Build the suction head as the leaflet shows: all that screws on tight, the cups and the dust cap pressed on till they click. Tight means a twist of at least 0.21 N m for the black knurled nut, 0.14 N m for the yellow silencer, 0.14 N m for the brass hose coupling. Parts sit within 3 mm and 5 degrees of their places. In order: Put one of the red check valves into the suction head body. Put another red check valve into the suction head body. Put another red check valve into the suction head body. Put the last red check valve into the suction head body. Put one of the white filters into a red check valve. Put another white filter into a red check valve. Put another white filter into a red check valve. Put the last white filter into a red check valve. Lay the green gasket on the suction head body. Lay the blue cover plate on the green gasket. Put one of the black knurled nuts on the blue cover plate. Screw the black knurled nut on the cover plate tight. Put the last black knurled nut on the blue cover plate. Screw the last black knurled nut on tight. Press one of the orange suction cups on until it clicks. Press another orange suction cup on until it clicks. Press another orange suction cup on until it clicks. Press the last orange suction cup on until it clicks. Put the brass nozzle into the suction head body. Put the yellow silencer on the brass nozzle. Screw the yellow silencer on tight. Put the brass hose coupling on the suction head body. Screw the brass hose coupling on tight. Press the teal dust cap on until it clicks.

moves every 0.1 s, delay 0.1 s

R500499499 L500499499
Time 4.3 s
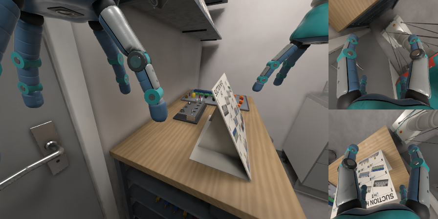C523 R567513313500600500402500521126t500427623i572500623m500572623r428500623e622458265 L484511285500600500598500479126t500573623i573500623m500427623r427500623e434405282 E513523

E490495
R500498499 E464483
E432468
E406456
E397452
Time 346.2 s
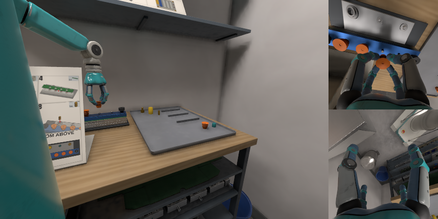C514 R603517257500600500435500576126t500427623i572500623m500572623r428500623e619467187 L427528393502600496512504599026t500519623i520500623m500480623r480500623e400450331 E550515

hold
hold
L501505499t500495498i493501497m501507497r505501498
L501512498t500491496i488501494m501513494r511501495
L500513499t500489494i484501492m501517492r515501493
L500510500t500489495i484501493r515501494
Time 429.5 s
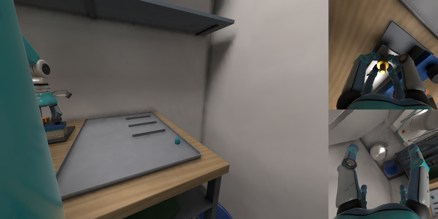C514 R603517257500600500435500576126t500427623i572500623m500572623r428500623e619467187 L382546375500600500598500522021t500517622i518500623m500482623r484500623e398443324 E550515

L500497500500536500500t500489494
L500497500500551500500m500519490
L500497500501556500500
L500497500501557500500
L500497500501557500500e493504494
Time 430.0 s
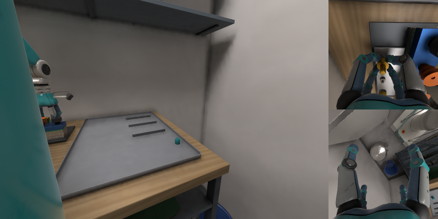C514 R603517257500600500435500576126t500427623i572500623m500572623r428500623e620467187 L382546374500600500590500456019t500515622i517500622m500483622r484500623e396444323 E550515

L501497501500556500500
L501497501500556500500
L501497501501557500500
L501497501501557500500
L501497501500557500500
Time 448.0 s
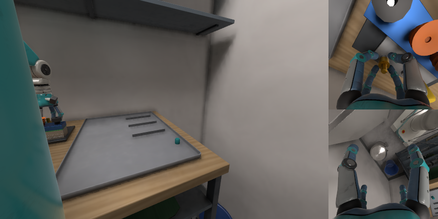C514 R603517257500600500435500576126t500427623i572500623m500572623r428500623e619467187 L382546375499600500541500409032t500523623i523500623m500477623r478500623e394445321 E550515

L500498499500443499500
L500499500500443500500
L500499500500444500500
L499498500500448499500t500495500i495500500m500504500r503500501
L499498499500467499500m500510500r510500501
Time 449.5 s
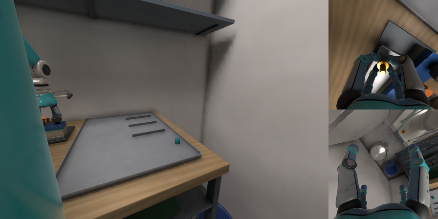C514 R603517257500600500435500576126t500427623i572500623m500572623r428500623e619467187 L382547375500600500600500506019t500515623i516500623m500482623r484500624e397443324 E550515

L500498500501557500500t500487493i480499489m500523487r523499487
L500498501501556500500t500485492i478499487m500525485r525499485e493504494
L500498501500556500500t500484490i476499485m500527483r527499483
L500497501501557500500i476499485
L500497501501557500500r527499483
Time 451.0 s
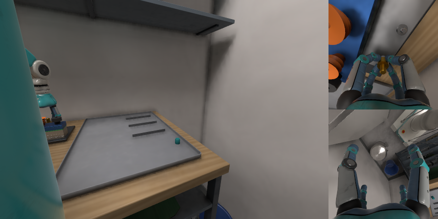C514 R603517257500600500435500576126t500427623i572500623m500572623r428500623e620467187 L382547375500600500400500499019t500515622i516500623m500483623r484500623e389449317 E550515

L501497500500557500500
L500497500500558501500i475499485m499526485r526499484e493508493
L499498499501558501500i473499483r523499485
L498498498501554500500t500484491i473499484r523499486
L498498498500533500500i472499483m500526484r521499486
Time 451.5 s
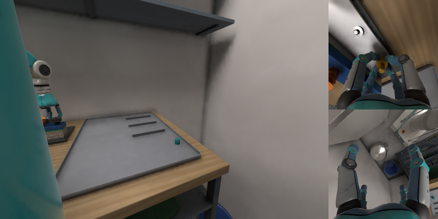C514 R603517257500600500435500576126t500427623i572500623m500572623r428500623e619467187 L383547375500600500451500587018t500515622i519500624m500483623r487500622e386454314 E550515

L498498498500512500500
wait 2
Lt500488494i478499488m501521488r517499490
Lt500496498i492500497m500507497r506500497
Lt500501500i501500500m500499500r499500500
Lt500502500i502500500m500498500r498500500
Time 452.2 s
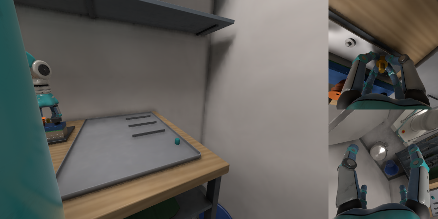C514 R603517257500600500435500576126t500427623i572500623m500572623r428500623e619467187 L383547375501600500479500598020t500516623i520500624m500483624r486500623e385455313 E550515

Lt500503500i503500500m500497500r497500500
L498499499t500504500i504500500m500497500r497500500
Lt500508500i506500499m500493499r490500499
Li504500499r489500499
Lr492500500
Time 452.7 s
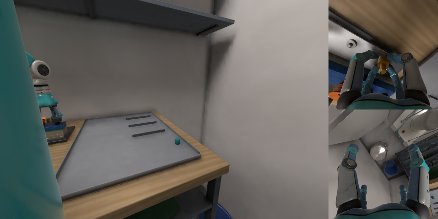C514 R603517257500600500435500576126t500427623i572500623m500572623r428500623e619467187 L382547375501600500479500598033t500523623i525500623m500477623r479500622e385455313 E550515

Lm500498500r497500501
hold
L500498500
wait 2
L500497500499481500500
L500497500499461500500
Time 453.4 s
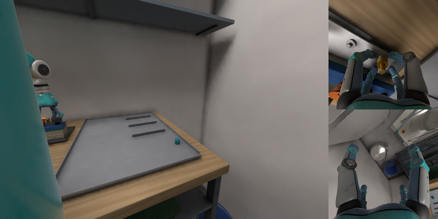C514 R603517257500600500435500576126t500427623i572500623m500572623r428500623e619467187 L382547375501600500476500597038t500526623i526500623m500474623r473500623e385455313 E550515

L500498500500454500500
L500498500500458500500t500497500i496500500m500504500r504500500
L500498500500474500500t500489500i488500500m500512500r512500500
Lm500512500r512500500
Lt500497500i497500499m500503499r503500499
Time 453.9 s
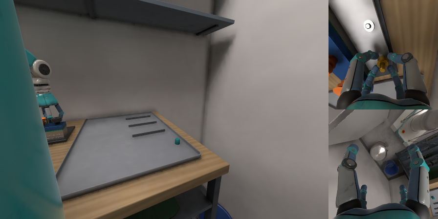C514 R603517257500600500435500576126t500427623i572500623m500572623r428500623e619467187 L382546375500600500421500562026t500519623i520500623m500480623r479500624e387452315 E550515

L500499500500500500500t500495497i490500495m500509495r509500495
L500499500t500490494i483500491m500515491r515500491
L500498500500503500500t500489494i482500491m500516492r515500492
L500498500500520500500
L500497500500537500500t500491495
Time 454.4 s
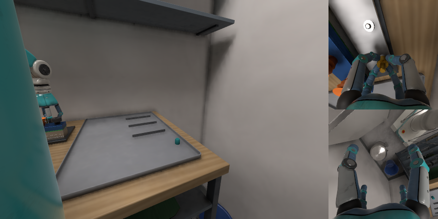C514 R603517257500600500435500576126t500427623i572500623m500572623r428500623e619467187 L382547375500600500425500566020t500516622i518500622m500483622r485500621e387452315 E550515

L499497500500545500500t500489494i481500489m500517491r515500491
L499498500501543500500t500487493i478500487m500519489r517500490
L499498500501527500500t500486492i476500486m500522487r520500488
Lt500488493i475500485r519500489
hold
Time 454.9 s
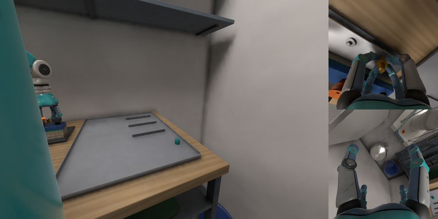C514 R603517257500600500435500576126t500427623i572500623m500572623r428500623e619467187 L383547375500600500478500598019t500515621i519500622m500483622r486500621e386454314 E550515

L498498500500501500500m501523487r518500489
Lm501523487
hold
Lt500490495i481500490m501518491r514500492
Lt500497499i493500498m500506498r505500498
Lt500501500i501500500m500499500r499500500
Lt500502500i502500500m500498500r498500500
Lt500503500i503500500m500498500r497500500
Lt500504500i504500500m500497500r497500500
Lt500506501i505500500m500494500r492500501
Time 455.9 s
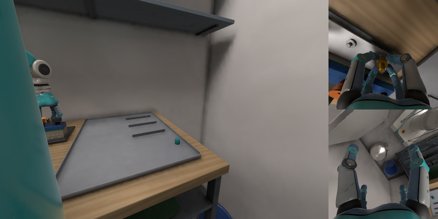C514 R603517257500600500435500576126t500427623i572500623m500572623r428500623e619467187 L382546375500600500479500598024t500518622i521500623m500480623r483500621e386454314 E550515

Lt500506501m500495500
Lt500505501r494500501
hold
Li501500500
hold
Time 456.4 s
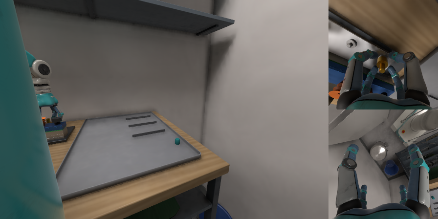C514 R603517257500600500435500576126t500427623i572500623m500572623r428500623e619467187 L382546375500600500479500598038t500526623i526500623m500474623r475500623e386454314 E550515

L500498500
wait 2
L500490499
L500481499
L500472499500498500500
L502466499500496501500
L509463498500494501500
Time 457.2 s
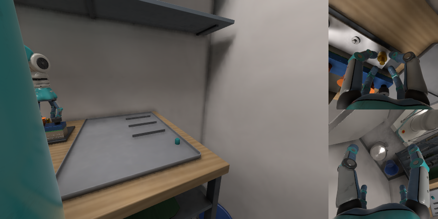C514 R603517257500600500435500576126t500427623i572500623m500572623r428500623e619467187 L383539375500600500478500598038t500526623i526500623m500474623r475500623e385452311 E550515

L518463496500492500500
L527475495500492500500
L535489494500492500500
L543496493500492499500
L548498492500491499500
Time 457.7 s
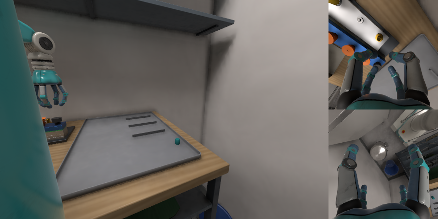C514 R603517257500600500435500576126t500427623i572500623m500572623r428500623e619467187 L394525373499600500465500594038t500526623i526500623m500474623r475500623e385447306 E550515

L551498491500490500500e504499508
L552499491500490500500
L551499491500490499500
L551499490500490499500
L551498491500490499500
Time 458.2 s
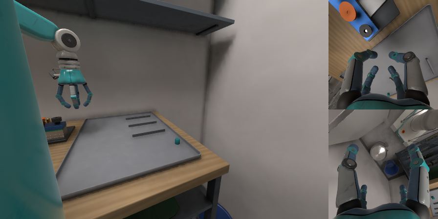C514 R603517257500600500435500576126t500427623i572500623m500572623r428500623e619467187 L422525369500600500449500586038t500526623i526500623m500474623r475500623e387446310 E550515

L551498491499490499500
L551499491499490500500
L551499491500490500500
L551498491500490499500
L551498491500490499500
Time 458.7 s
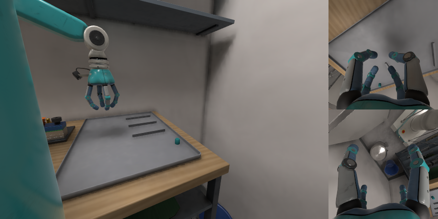C514 R603517257500600500435500576126t500427623i572500623m500572623r428500623e619467187 L451525364499600500434500575038t500526623i526500623m500474623r475500623e395448324 E550515

L551499491500490499500
L551498491500490499500
L551498491500490500500
L551498491500490500500
L551498491500490499500e542509525
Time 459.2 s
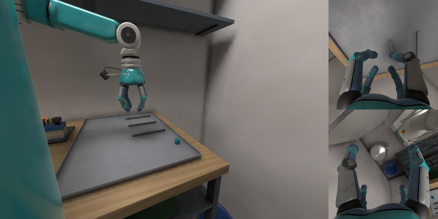C514 R603517257500600500435500576126t500427623i572500623m500572623r428500623e619467187 L479525360500600500421500561038t500526623i526500623m500474623r475500623e411454342 E550515

L551500491500490499500
L550506491500490499500
L545515491500490499500
L536525493500491500500
L526531495500492500500
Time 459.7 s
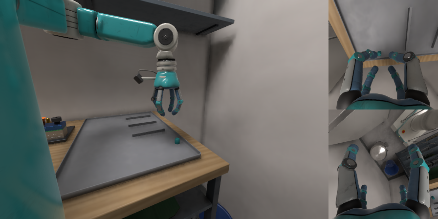C514 R603517257500600500435500576126t500427623i572500623m500572623r428500623e619466187 L507529355500600500411500545038t500526623i526500623m500474623r475500623e436460354 E550515

L514526497500494499500
L504517499500496499500
L500507499
L499501499
hold
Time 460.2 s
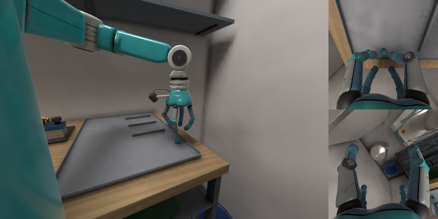C514 R603517257500600500435500576126t500427623i572500623m500572623r428500623e619467187 L515541354500600500407500536038t500526623i526500623m500474623r475500623e445467356 E550515

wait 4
L499498499
hold
hold
L499506499t500497500i497500500m500504500r503500500
L499515499t500496500i496500500m500505500
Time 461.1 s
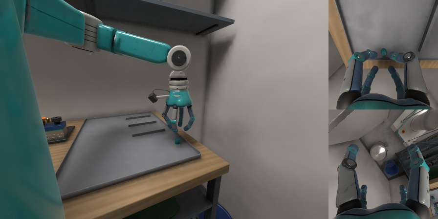C514 R603517257500600500435500576126t500427623i572500623m500572623r428500623e619467187 L514541354500600500407500536038t500525623i526500623m500474623r475500623e444467356 E550515

L498519499t500496500i496500500r504500500
L498519500t500496500i496500500m500505500r504500500
L499515500t500496500i496500500r504500500
L499511499t500498499i497500499m500503499r502500499
L500506499t500493497i489500496m500511495r510500496
